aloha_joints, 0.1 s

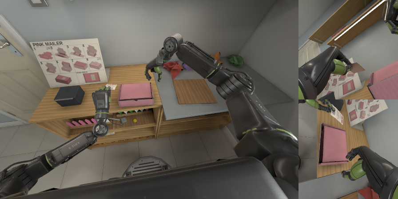R joints 75 31 -62 84 76 -80 -6, 553 -105 149, -7 -13 -99, 58 80 -15, 47, tips 15 16 124, 23 77 125, 6 78 126, -10 40 66, -21 39 60. L joints 22 44 -59 115 -77 -60 107, 517 160 140, 96 -5 -26, -26 2 -97, 0, tips 15 -39 124, 17 -50 125, 6 -45 63, -10 -42 56, -22 -42 51. Torso joints 361. Base. Head -8 52. Camera 97 -10 542, 61 -9 -79, -14 -99 0
[0.382, 0.771, -1.033, 2.009, -1.341, -1.042, 1.865, 0.00, 0.015, -0.039, 0.124, 0.017, -0.050, 0.125, 0.006, -0.045, 0.063, -0.010, -0.042, 0.056, -0.022, -0.042, 0.051, 1.300, 0.535, -1.075, 1.471, 1.328, -1.394, -0.110, 0.49, 0.015, 0.016, 0.124, 0.023, 0.077, 0.125, 0.006, 0.078, 0.126, -0.010, 0.040, 0.066, -0.021, 0.039, 0.060, 0.361, 0.000, 0.000, 0.000, -0.141, 0.906]

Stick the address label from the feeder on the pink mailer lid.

[0.404, 0.633, -1.055, 1.978, -1.319, -1.033, 1.756, 0.00, 0.016, -0.049, 0.120, 0.019, -0.041, 0.122, 0.006, -0.045, 0.063, -0.011, -0.042, 0.057, -0.022, -0.042, 0.050, 1.317, 0.518, -1.075, 1.417, 1.358, -1.421, -0.163, 0.49, 0.015, 0.016, 0.124, 0.023, 0.077, 0.125, 0.006, 0.078, 0.126, -0.010, 0.040, 0.066, -0.021, 0.039, 0.060, 0.360, 0.000, 0.000, 0.000, -0.141, 0.906]
